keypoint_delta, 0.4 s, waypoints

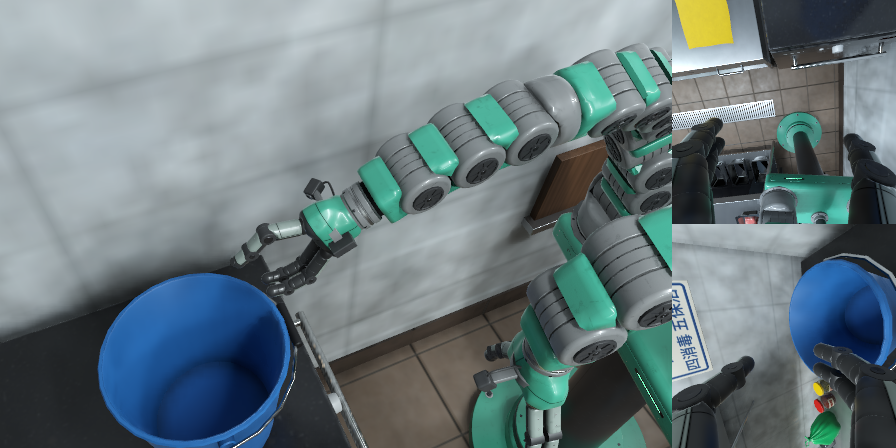R -77 699 463, -82 46 -34, 44 89 14, 64, tips 0 -41 146, 12 40 146, -12 40 146. L 264 788 320, 0 100 0, -23 0 97, 126, tips 0 75 145, 12 -74 147, -12 -74 147. Camera 1949, 3 79 62, 100 -4 0

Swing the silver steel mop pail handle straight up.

R571551532495501520493494506t500500501i500500500m500500500 L500500500500500500500500500
